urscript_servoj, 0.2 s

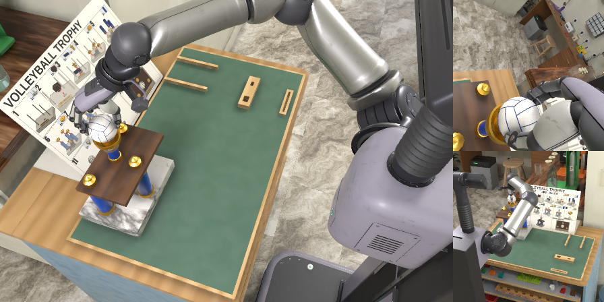R joints 126 21 61 78 -68 -50 23, 594 21 280, 0 0 -100, 87 49 0, 43, tips 12 13 104, 19 67 105, 5 69 106, -8 36 46. Torso joints 741. Base. Camera 207 372 866, 19 -53 -83, -94 -33 -1
servoj([2.2056, 0.3596, 1.0686, 1.3532, -1.1810, -0.8776, 0.3949])
rq_move(120)
set_thumb([0.012, 0.013, 0.104])
set_index([0.019, 0.067, 0.105])
set_middle([0.005, 0.069, 0.106])
set_ring([-0.008, 0.036, 0.046])
set_torso([0.741])
set_base([0.000, 0.000, 0.0000])

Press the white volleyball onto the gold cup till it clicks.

servoj([2.2097, 0.3585, 1.0663, 1.3554, -1.1800, -0.8788, 0.3991])
rq_move(166)
set_thumb([0.016, 0.035, 0.099])
set_index([0.019, 0.055, 0.103])
set_middle([0.005, 0.056, 0.103])
set_base([0.000, 0.000, -0.0005])
